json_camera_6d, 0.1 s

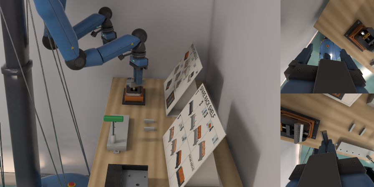R -12 -60 1837, -3 92 39, 48 36 -80, 11. L -170 -230 2121, 8 89 45, 45 38 -81, 94. Base. Camera 1700, 4 -91 -40
{"right": {"position": [-0.012, -0.060, 1.837], "rotation": [0.878, -0.162, 0.450, 0.477, 0.360, -0.801], "gripper": 0.011}, "left": {"position": [-0.170, -0.230, 2.121], "rotation": [0.892, -0.267, 0.365, 0.445, 0.377, -0.812], "gripper": 0.094}, "base": [0.000, 0.000, 0.000]}

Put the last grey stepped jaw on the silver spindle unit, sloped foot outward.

{"right": {"position": [-0.016, -0.092, 1.880], "rotation": [0.938, -0.107, 0.331, 0.346, 0.390, -0.854], "gripper": 0.000}, "left": {"position": [-0.170, -0.230, 2.121], "rotation": [0.892, -0.267, 0.365, 0.445, 0.376, -0.813], "gripper": 0.094}, "base": [0.000, 0.000, 0.000]}
